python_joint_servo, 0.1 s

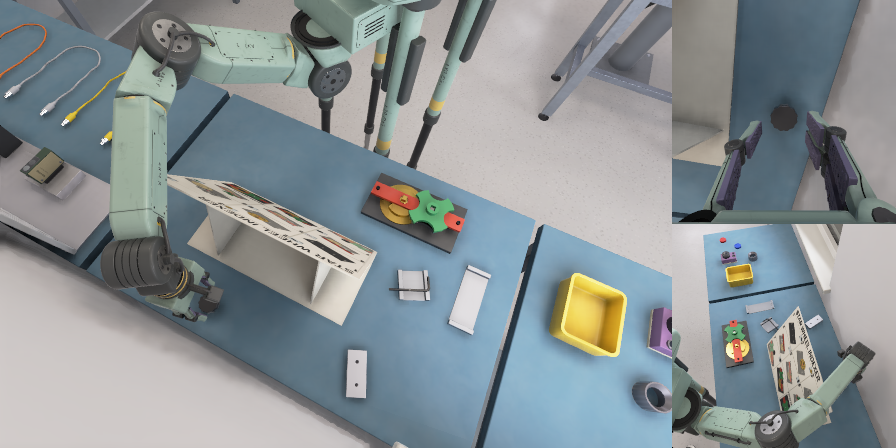R joints 11 121 -109 78 -55 80 -67, 756 258 75, 0 0 -100, 82 57 0, 56. Torso joints 616. Base. Camera 640 535 776, -27 -30 -92, -77 64 2
arm.servo_j([0.201, 2.117, -1.909, 1.357, -0.958, 1.402, -1.172])
arm.gripper.move(0.056)
torso.move(0.616)
base.move(0.000, 0.000, 0.000)

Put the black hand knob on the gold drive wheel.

arm.servo_j([0.194, 2.136, -1.936, 1.358, -0.931, 1.386, -1.184])
